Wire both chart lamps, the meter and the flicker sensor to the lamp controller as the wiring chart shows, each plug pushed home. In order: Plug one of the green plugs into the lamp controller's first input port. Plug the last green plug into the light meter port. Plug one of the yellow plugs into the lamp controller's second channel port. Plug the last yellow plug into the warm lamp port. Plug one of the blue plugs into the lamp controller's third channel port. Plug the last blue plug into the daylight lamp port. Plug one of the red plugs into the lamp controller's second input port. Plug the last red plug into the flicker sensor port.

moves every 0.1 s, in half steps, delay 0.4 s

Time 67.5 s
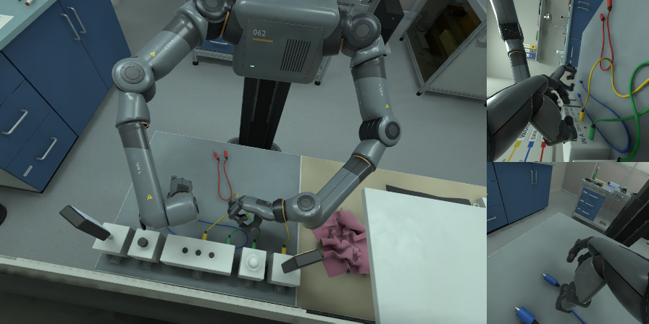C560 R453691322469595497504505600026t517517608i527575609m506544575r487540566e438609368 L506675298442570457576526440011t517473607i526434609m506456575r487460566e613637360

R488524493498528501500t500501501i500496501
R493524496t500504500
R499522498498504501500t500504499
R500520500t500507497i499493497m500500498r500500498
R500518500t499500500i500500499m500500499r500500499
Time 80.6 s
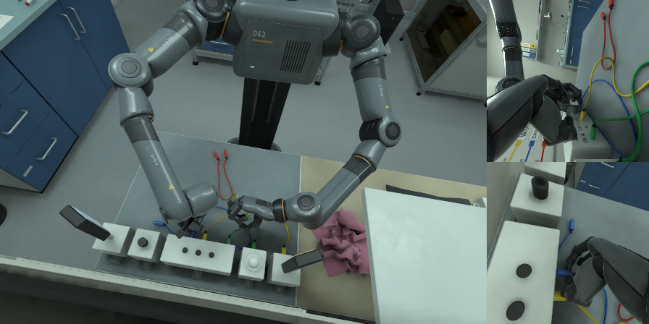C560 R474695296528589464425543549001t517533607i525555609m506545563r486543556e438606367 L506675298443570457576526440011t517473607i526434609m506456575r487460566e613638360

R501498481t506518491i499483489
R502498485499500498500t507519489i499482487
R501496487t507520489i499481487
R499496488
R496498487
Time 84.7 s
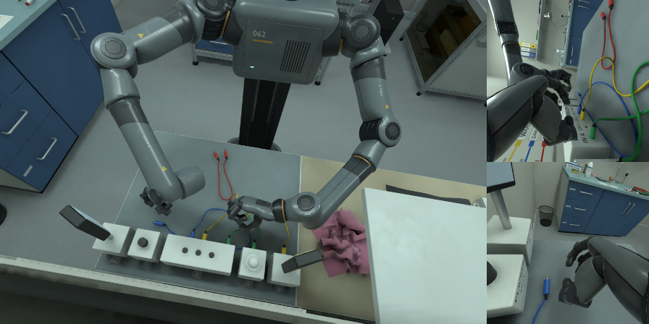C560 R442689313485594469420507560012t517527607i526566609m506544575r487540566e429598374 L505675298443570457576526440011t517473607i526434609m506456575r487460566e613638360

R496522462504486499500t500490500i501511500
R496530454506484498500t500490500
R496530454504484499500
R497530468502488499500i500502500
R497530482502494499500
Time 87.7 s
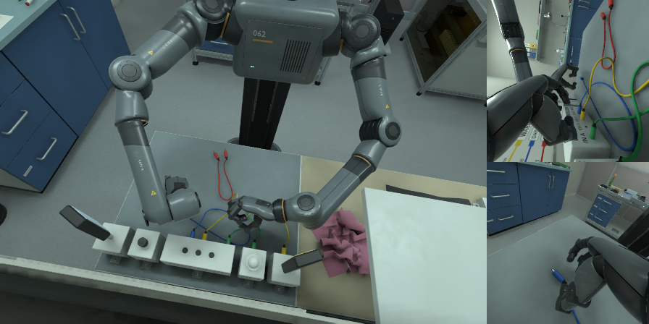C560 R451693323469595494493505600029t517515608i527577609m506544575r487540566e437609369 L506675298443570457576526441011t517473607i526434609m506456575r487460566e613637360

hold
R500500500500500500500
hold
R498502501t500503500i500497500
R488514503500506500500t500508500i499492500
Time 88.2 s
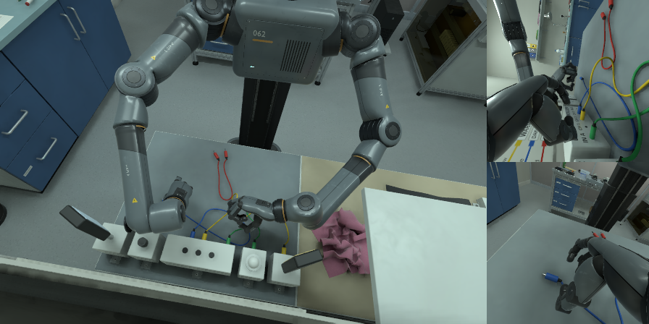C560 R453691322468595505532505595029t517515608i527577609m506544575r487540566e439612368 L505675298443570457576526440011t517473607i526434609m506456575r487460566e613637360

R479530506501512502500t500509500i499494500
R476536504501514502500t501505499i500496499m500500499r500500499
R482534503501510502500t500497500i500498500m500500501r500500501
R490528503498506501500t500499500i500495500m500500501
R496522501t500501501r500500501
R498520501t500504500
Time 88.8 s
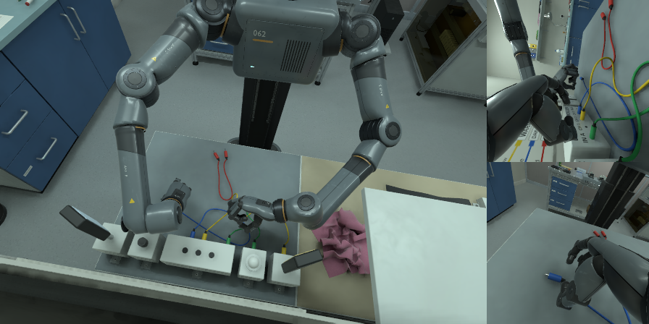C560 R451694322468595507536505593019t517522608i526571609m506544575r487540566e439614368 L506675298443570457576526440011t517473607i526434609m506456575r487460566e613638360

R500518500t500504500
R500510500t500505498i500495498m500500499r500500499
Rt500510497i499490496m500500497r500500497
R501506502t500512496i499489495
Rt499499502i500505503m500500501r500500501
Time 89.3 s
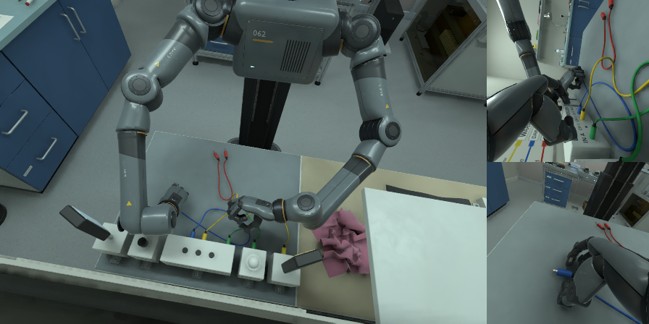C560 R448701323468594508541506591015t518523608i526566609m506544575r487540567e441618368 L506675298443570457576526440011t517473607i526434609m506456575r487460566e613638360

Rt499495503i501509504
Rt499496503i500502503
Rt500504499i499493498m500500498r500500498
Rt501511496i499486494m500500497r500500497
R498504499t502514494i499485492m500500497r500500497
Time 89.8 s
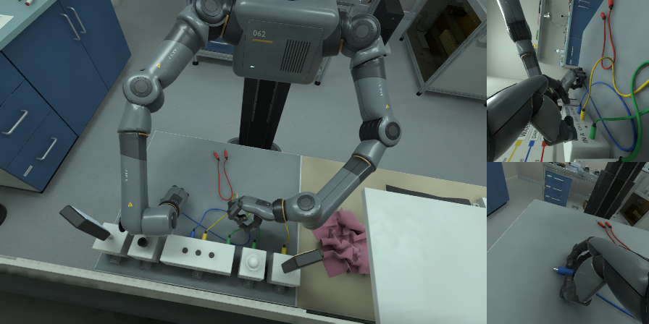C560 R448702322468594508541506591003t518532605i525559606m506544573r487540565e441619368 L506675298443570457576526440011t517473607i526434609m506456575r487460566e613638360

Rt501514495i499488494m500500497r500500497
Ri499489495m500500497r500500497
Rt502514495i499488494m500500497r500500497
Ri499487493m500500497r500500497
Rt503514494m500500497
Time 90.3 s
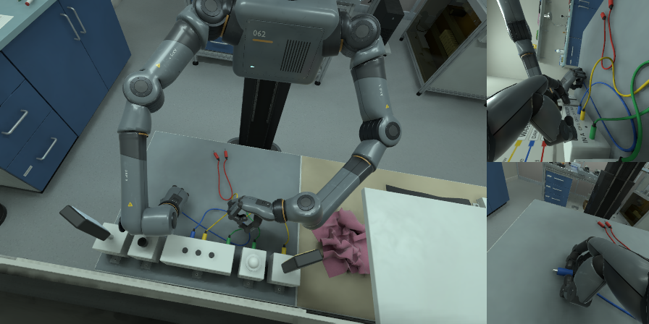C560 R448702322468594508541506591001t518533605i525556606m506544572r487540564e441619368 L505675298443570457576526440011t517473607i526434609m506456575r487460566e613638360

Rm500500497r500501497
hold
Rm500501498
Rm500501498r500501499 L500500500
R501500502
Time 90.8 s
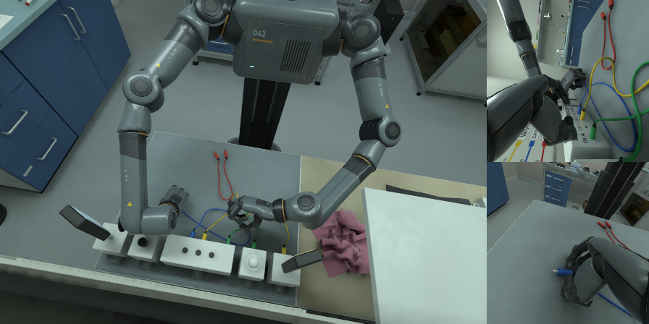C560 R448702322468594508541506591000t517533606i525555607m506544567r487540559e441618368 L505675298443570457576526440011t517473607i526434609m506456575r487460566e613638360

R501494502
R501484502
R500474500t503510496i499491494r500501499
R500470500t503506498i500494497m500501499
R500468500t503505498i500495497
R500478500
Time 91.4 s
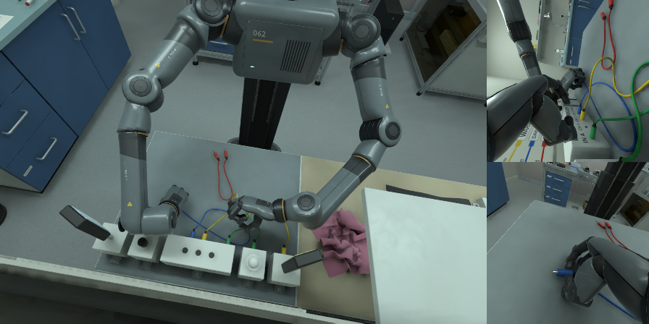C560 R448701323468594508541506591000t516533606i525555608m506545564r487542557e440618369 L506675298443570457576526440011t517473607i526434609m506456575r487460566e613638360

hold
hold
R492480502500488500500t502507497i499493496m500499501 L488502524494510493500
R485456506498472499500t502508497 L473504551489520484500
R477436508493458498500t502509496i499492495 L459504576483532478500
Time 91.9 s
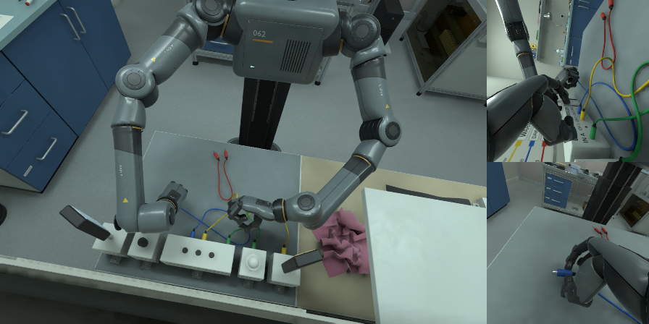C560 R448695323468594508541506591002t517533607i525556608m506546563r486543556e438614369 L506675298443570457576526440011t517473607i526434609m506456575r487460566e613637360

R472428510491450496500t503508497i500493496 L450504589480540472500
R467430509493446498500t503509496i499492495 L441506589477544469500
R465440508496444499500t503511495i499490494r500500501 L437508580477546469500
R464458506496442501500t503513494i499488492 L436510567475550476500
R464476506499442502500t504515493i499486491 L436510553471552485500
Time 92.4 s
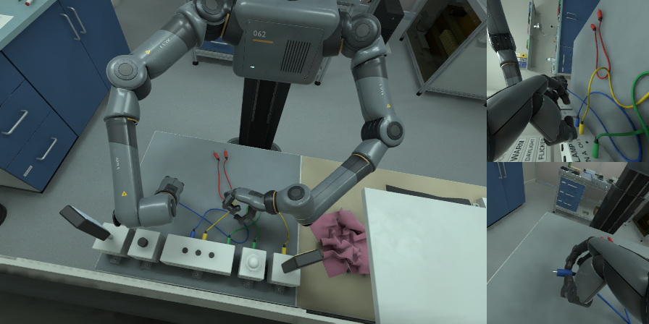C560 R445685323469595497519509598001t517533606i525556608m506545564r486543556e430605374 L499676310444573460567511426011t517473607i526434609m506456575r487460566e610632355

R467496507502442506500t505517492i499485490 L438510540468550498500
R466512505504444507500t505518490i499483488 L439510527467548509500
R464532506508444506500t505517492i499485490 L444514513468546519500
R464550504508444506500i499484489 L445512503470546525500
R466568503505446505500t505518491i499483488 L446512492471544529500
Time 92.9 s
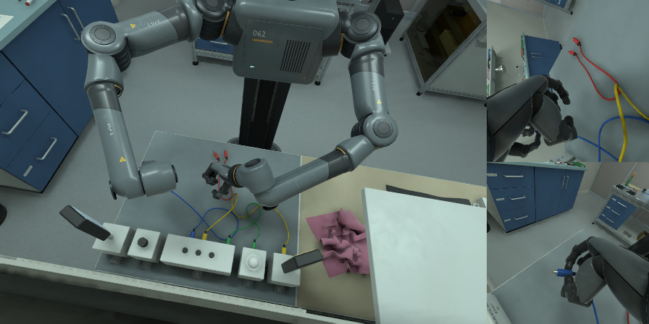C560 R436673324475595480471513595000t516534606i525555608m506545564r486543557e423595381 L484678327444576466532481407011t517473607i526434609m506456575r487460566e595624348

R468574503505448503500 L447510488473540528500
R472566505504458501500 L457510487478530525500
R483550505502470501500 L468506490484522519500
R492526502500484500500 L484502494491512511500
L495500497
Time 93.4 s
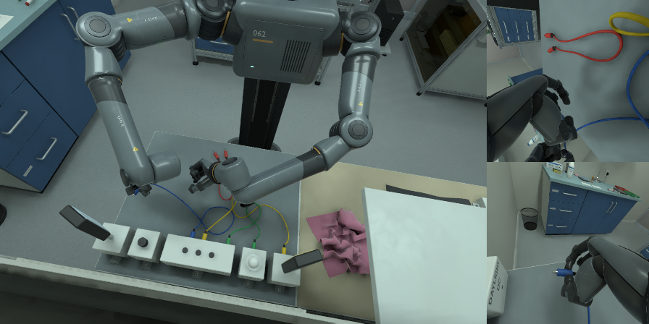C560 R427683325483595473426506567000t516534606i525555608m506545564r486543557e419594387 L467681331420554476497455411011t517473607i526434609m506456575r487460566e582629351

R500500500t505516492i499484489
Rt505512495i499488492m500501499r500500499
Rt504507497i499492495m500501498
Rm500500499
R498500486
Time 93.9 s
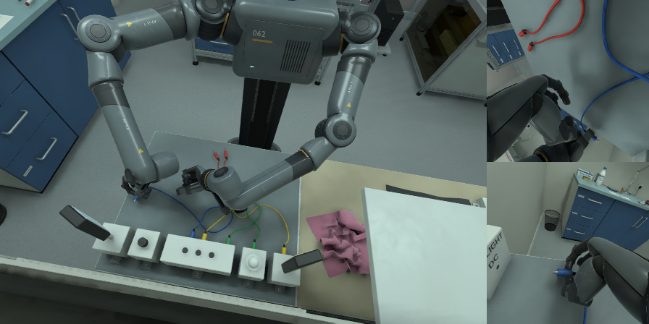C560 R423694326489595472412504548000t516534606i525555608m506545564r486543557e418597389 L459682329409540485489444418011t517473607i526434609m506456575r487460566e575633354

R497500459498504501500
R495500437496506501500
R493500429498506501500t503509497i499491495m500500501
R494500433498504501500t503511495i499489493
R494498448t503513494i499488492
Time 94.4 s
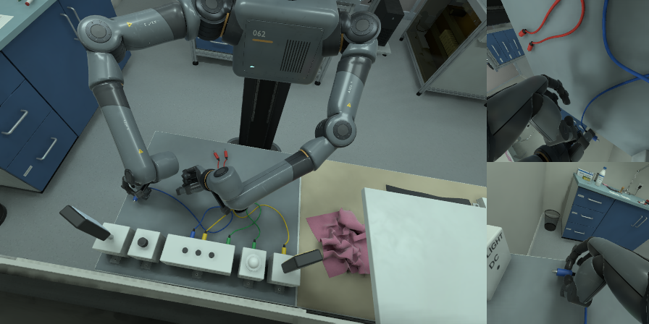C560 R423695325489595472413504548001t517533607i525556608m506545562r486543556e418597388 L459682329410540485489444418011t517473607i526434609m506456575r487460566e575633354

R495498466t504515493i499486491
R498498486i499487491
Rt503510496i499490494m500500499
Rt503507497i499492495
hold
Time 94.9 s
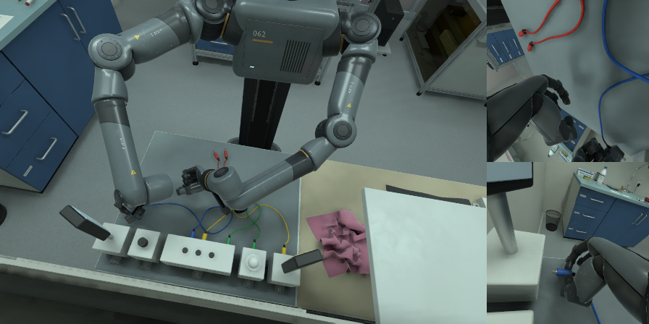C560 R421695308487595471415504552001t517533607i525555608m506545563r486543556e425602379 L459682329410540485489444418011t517473607i526434609m506456575r487460566e575633354

Rt503508497
hold
R499500496502496499500
R498500492504492499500
R499500490
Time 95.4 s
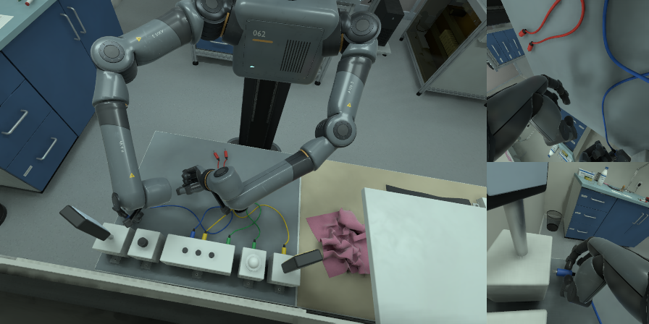C560 R421695306487595471415505552001t517533607i525555608m506545562r486543556e426602378 L459682329410540485489444418011t517473607i526434609m506456575r487460566e575633354

R500498492500496500500
R500498492500498500500
R500498492
R501498489
R502498485t503510496i499490494m500500501
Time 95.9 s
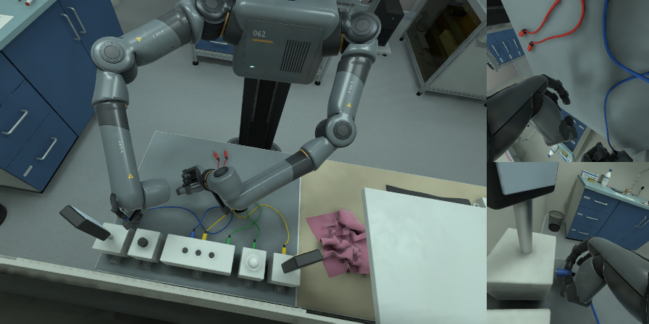C560 R421695305489595472413504549001t517533607i525555608m506545562r486543556e426603377 L459682329410540485489444418011t517473607i526434609m506456575r487460566e575633354

R501500481t504512494i499489492r500500501
R503500481t504514493i499487491
R503500481t505516493i499485490
R503498482t506517492i499483488
R503496482t506517491i499482487 L501502496
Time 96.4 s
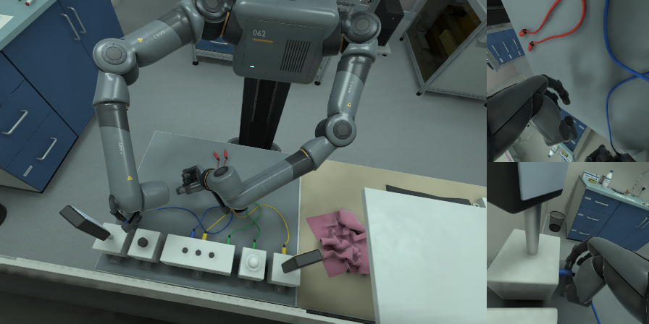C560 R420695303489595472413504548001t517533607i525556608m506545563r486543556e428603376 L459682329410540485489443418011t517473607i526434609m506456575r487460566e575633354

hold
R502498483
hold
hold
R503498489
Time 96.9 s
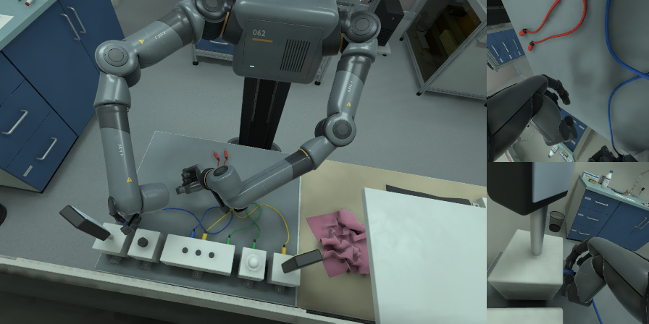C560 R420695302489595473413504549000t516535606i525556608m506545563r486543557e429604375 L459682329409540485489443418011t517473607i526434609m506456575r487460566e575633354

R502500493
R499500498
R502500499
hold
R501500498 L499500502
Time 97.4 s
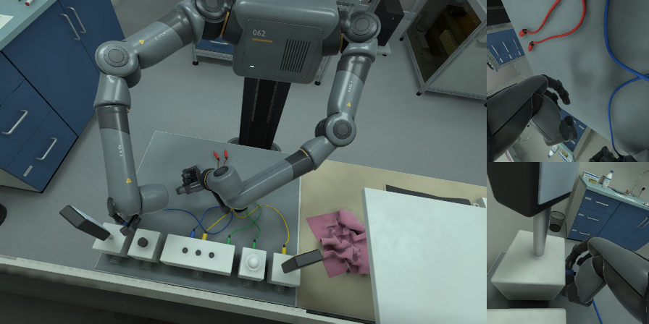C560 R420695302489595472413504549000t516535606i525556608m506545563r486543557e429604375 L459682329410540485489443418011t517473607i526434609m506456575r487460566e575633354

hold
R500500500t505513494i499486491 L500500500502500499500
Rt502505498i500495497 L506498492504498493500
Rt500499500i500501500 L513494488507496488500
Rt500499500i500501500 L515494488510494485500
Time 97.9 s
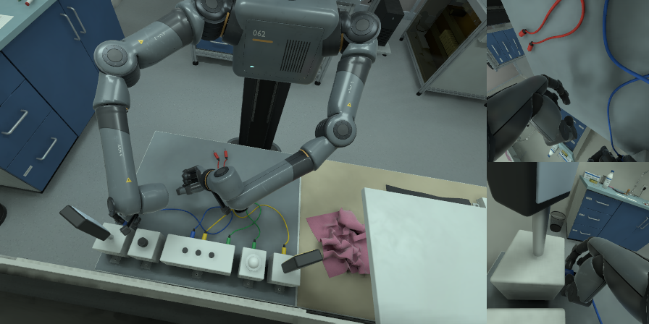C560 R420695302489595472412504548000t516535606i525556608m506545563r486543557e428603375 L459682329410540485489444418011t517473607i526434609m506456575r487460566e575633354

R501496502t500498500i500501500 L517496485510492485500
R504480513t500498500i500502500e490478509 L520494482512490482500
R505462534t501494500i501506500m500500502r500499501 L524490481515486479500
R512456567500502500500i501507500m500499505r500499505 L526490480516484477500
R519460590500508500500t501497501m500500506r500497507 L526490480515482477500
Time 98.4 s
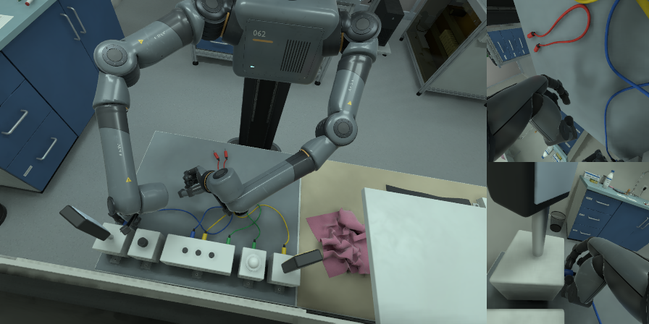C560 R420695302489595472412504548002t516533607i525558608m506545563r486543557e428603376 L462681327414549484487450414011t517473607i526434609m506456575r487460566e574630353

R533468589499526498500m500500506r500498507 L524490481513480480500
R549474572498544499500m500500506 L523492479514476482500
R560482554497556497500m500499505r500500503 L525494477514474484500
R562488543496560493500 L527494476515474486500
R561492541493562489500 L525494479516474491500
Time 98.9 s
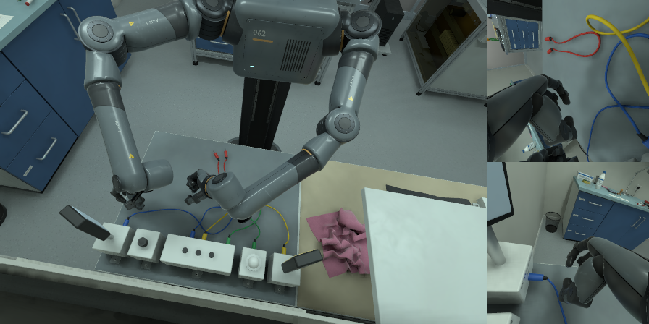C560 R423685317488595472415505552011t517527607i526565608m506545569r487541563e421595384 L469680321428566481492464407011t517473607i526434609m506456575r487460566e572624350

R559494542490562486500 L524494481516474498500
R557496542486558481500 L524494483516472500500
R557498542486558479500 L526494480517472502500
R555500541488558478500 L526494480516474504500
R557502540489558476500 L524494481515474508500
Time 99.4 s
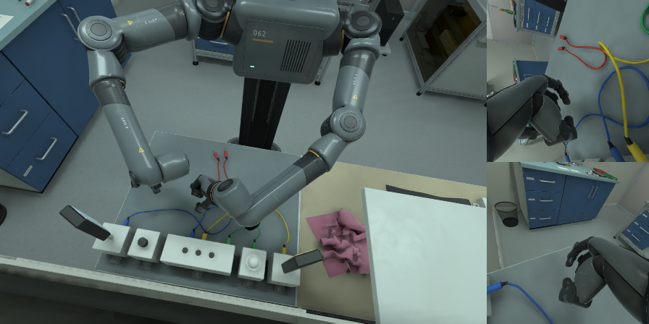C560 R438681331479594474453513587011t517527607i526565608m506544575r487540567e420595385 L476678315442577476511478403011t517473607i526434609m506456575r487460566e574621349

R555504541494560477500 L524496481516472512500
R556506538499560480500e487500522 L524496483516474512500
R555508535504560484500 L522496483514474513500
R553510535509562487500 L522496483514474515500
R551512534514560492500 L522498483514474515500
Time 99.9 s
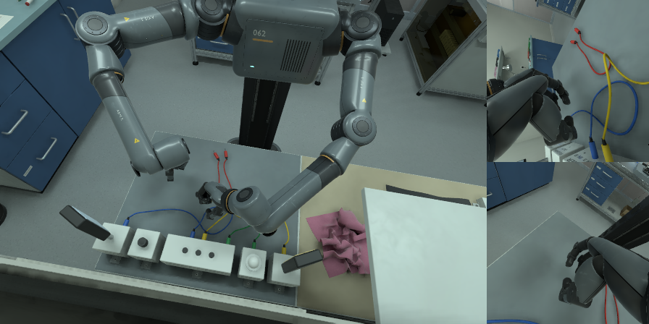C560 R454681342483595473507528596011t517527607i526565608m506544575r487540567e416597392 L483677310445579473536493407011t517473607i526434609m506456575r487460566e582624348

R550512530519560493500 L520496484514474515500
R549514528522560496500 L521498486512474515500
R547516527522558498500 L521498486512474513500
R547518528523558500500 L519496486512474513500
R548520530523558500500 L517496487510476514500
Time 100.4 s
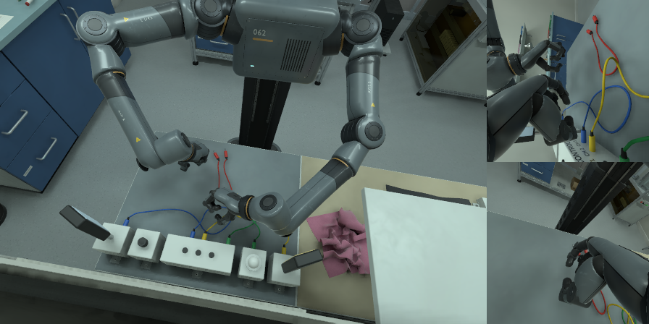C560 R468683352482598490560519578011t517527607i526565608m506544575r487540567e414598396 L489676305442576470557512419011t517473607i526434609m506456575r487460566e593630351

R548520532518558499500 L514498490507480511500
R544520531515554500500 L512498492507484509500
R534518526511544501500 L509498493506486507500
R526514518508532500500 L509498493506488507500
R515508510504518499500
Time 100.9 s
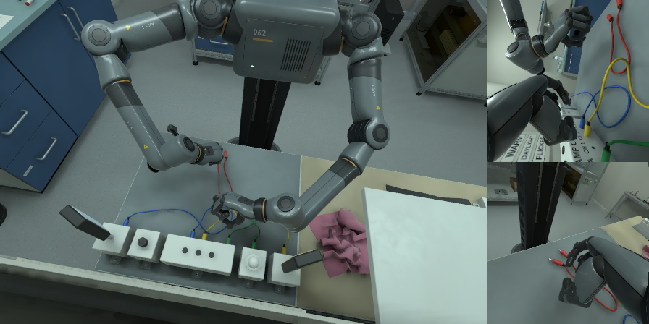C560 R481687361485597520593507537011t517527607i526565608m506544575r487540567e414604396 L494675301441572464572528436011t517473607i526434609m506456575r487460566e602636356

L502500499501498502500
hold
hold
hold
hold
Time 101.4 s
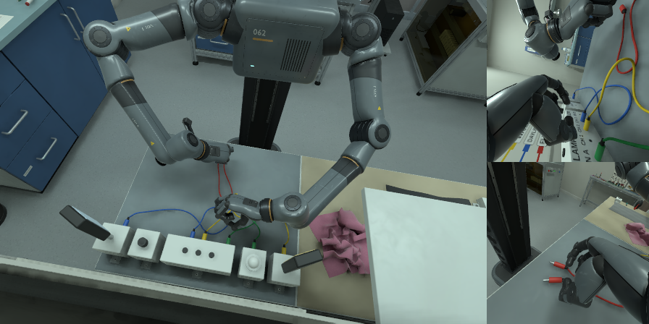C560 R488691366492595531600506508011t517527607i526565608m506544575r487540567e413606400 L496674299441571462576534445011t517473607i526434609m506456575r487460566e606639359

R497522505500494500500e502506493
R492542510500488500500e507518488
R489542507500488500500e506516490
R486532502500492500500e505514495
R484522496
R483514492
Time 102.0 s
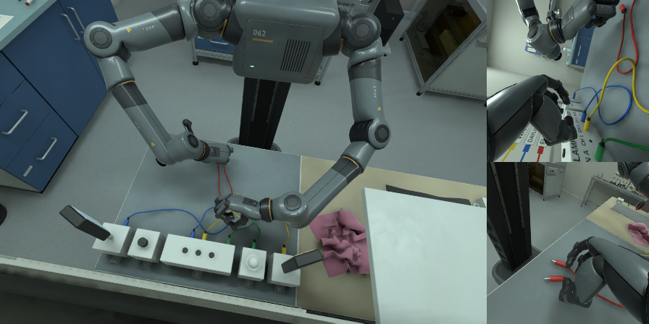C560 R488694367492595531599505511011t517527607i526565608m506544575r487540567e413606399 L496675300441571462576534445011t517473607i526434609m506456575r487460566e606639359

R488508493
R495508497
R500510500
R504510501
Ri500500501
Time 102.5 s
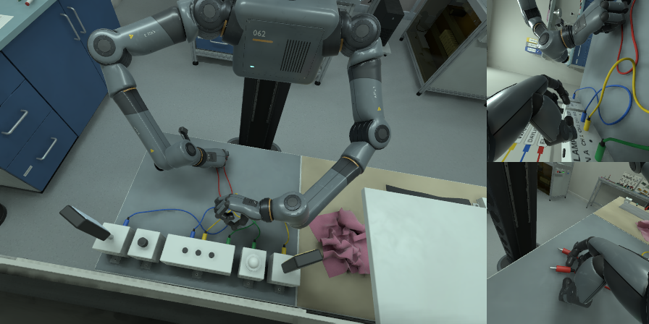C560 R484701367490595530599505516011t517527607i526566608m506544575r487540567e414610398 L496674300441571462576534445011t517473607i526434609m506456575r487460566e606640359

R503508503
hold
Rt499500501
Rt499502501i500498501
R501506502t499504501i499496501
R501504502
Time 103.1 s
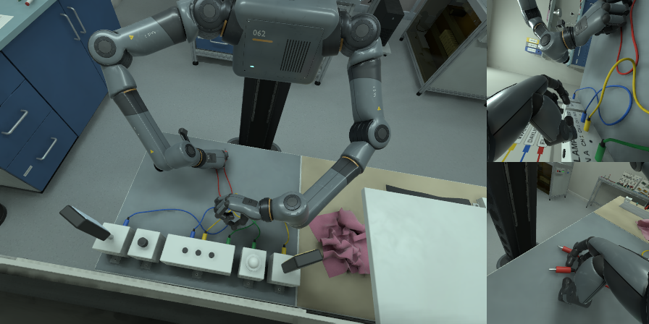C560 R484702366490595530599505516010t518527607i526565608m506544575r487540567e414611398 L496675300441571462576534445011t517473607i526434609m506456575r487460566e606640359

R501504502i500495500
Rt500503500i500495500
Ri500495500
Rt500498501i500495500
Ri500495500
Rt500499500i500499499
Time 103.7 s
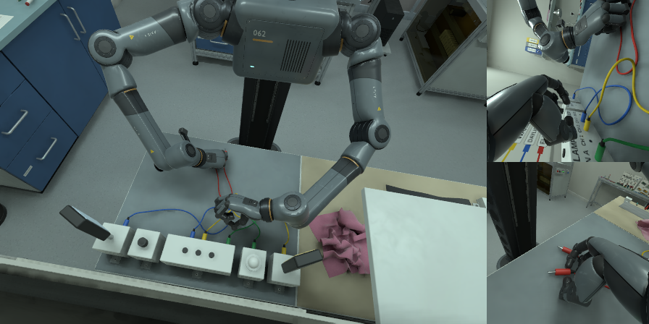C560 R484701367490595530599505516006t517529607i525560609m506544575r487540567e414611398 L496675300441571462576534445011t517473607i526434609m506456575r487460566e606640359

R498500501t501507498i500496497m500500499r500500499
R496494501t501513495i499491493m500500497r500500497
R498484501t502517493i499487491
R501474502t501510496i499491495m500500497r500500497
R502468501t501507498i499494498m500500497r500500497
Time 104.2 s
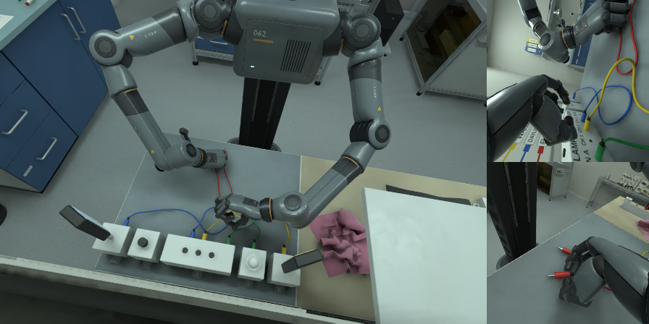C560 R484701367490595530599505516004t518529607i525555609m506544575r487540567e414611398 L496674300441571462576534445011t517473607i526434609m506456575r487460566e606640359

R500470500t502506498m500500497r500500497
R500480500m500500497r500500497
Rm500500497r500500497
hold
Rm500500497r500501498
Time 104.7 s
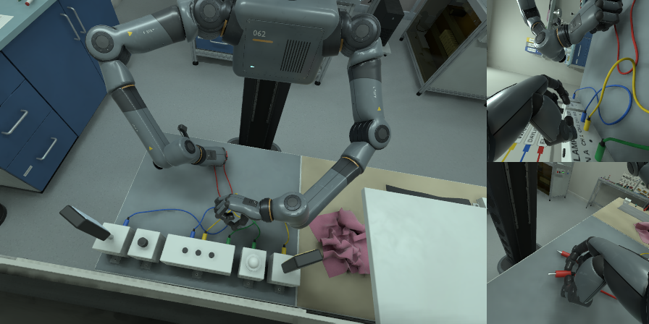C560 R484697367490595530599505516000t516533607i525554608m506544570r487540562e413608399 L496674300441571462576534445011t517473607i526434609m506456575r487460566e606640359

R499498498498498499500t502507497i499493496
R497490490494486500500t502508496i499492495m500501498r500501499
R495482483488470501500t502510496i499490495m500501498r500501499
R495472472484456502500r500501499
R490466465480446503500r500501499
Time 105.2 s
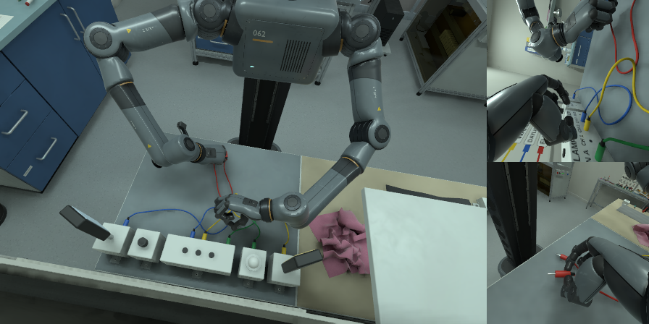C560 R484694367490595530599505516000t517533607i525554609m506544566r487541558e413607400 L496674300441571462576534445011t517473607i526434609m506456575r487460566e606640359

R487466462476440503500t503512495i499490494 L502500499
R488470464473440499500t503514493i499488492
R486474464474440497500t503512494i499490494
R484478465475440499500t503510495i499491495
R485484461477440500500
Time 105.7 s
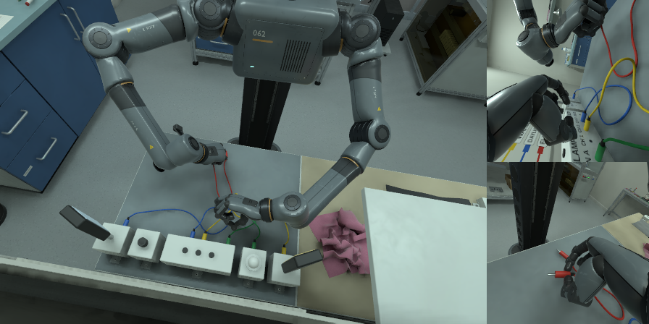C560 R482689360483598514589510544000t516533608i525553609m506545563r486542557e415605395 L496675300441571462576534445011t517473607i526434609m506456575r487460566e606640359

R486488458482438503500t503511495i499490494
R485492454485436506500i499491495e517490470
R483496453490436509500t503513494i499489493e522490465 L502502499
R482502451493438512500t504515493i499487492
R484508448496438516500t504517491i499485490 L500500500
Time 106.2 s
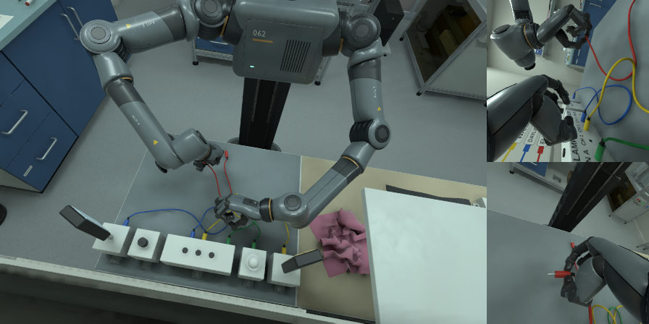C560 R478682349486597481553524581000t516533607i525554609m506545563r486543556e417601391 L496674300441571462576534445011t517473607i526434609m506456575r487460566e606640359

R483514447495436514500t505518490i499484489
R481520447496436509500t505520488i499482487
R480526450495436505500t506521488i499482486
R480530451496436499500 L500500500
R481534453496438493500
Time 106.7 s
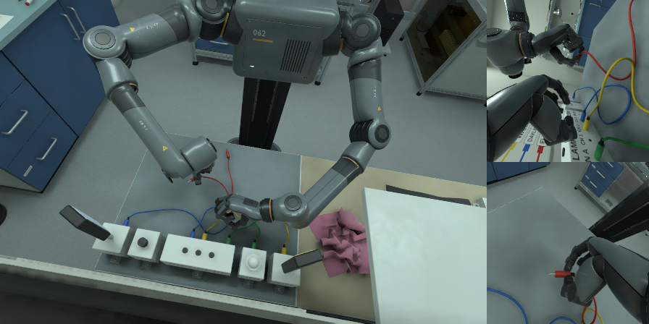C560 R474682336494594467496533594000t516533608i525553609m506545563r486543556e422600382 L496675299441571462576534445011t517473607i526434609m506456575r487460566e606639359

R481538455497440490500
R486532462497452490500
R489522474498464492500
R494510487496482495500
Rt506519489i499483488
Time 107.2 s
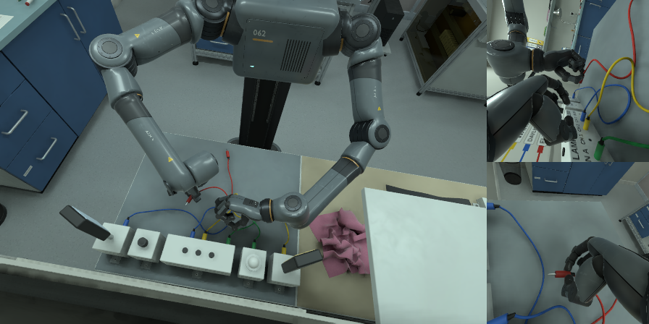C560 R470689322514593465443536574000t516534607i524553609m506545563r486543556e426601377 L496675299441571462576534445011t517473607i526434609m506456575r487460566e606639359

R500500500t505515492i499487491r500501499
R500500500500500500500t504510495i499490494m500501499
Ri499491495 L502500499
hold
Rm500499501r500500501
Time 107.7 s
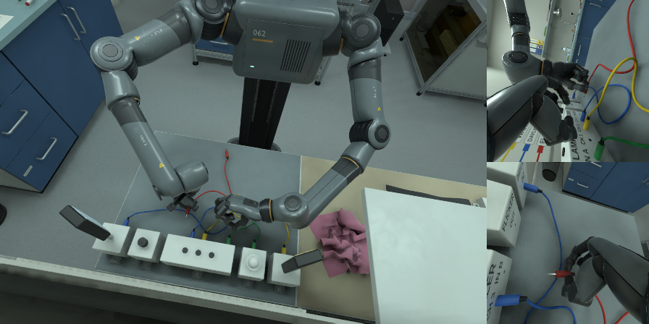C560 R468694316528591470428541556000t516534607i524553609m506545563r486543556e426603378 L496675299441571462576534445011t517473607i526434609m506456575r487460566e606639359

R498498494
R495498474502500499500
R492498457504500499500
R492498448
R491500451t505512494i499489493r500499500
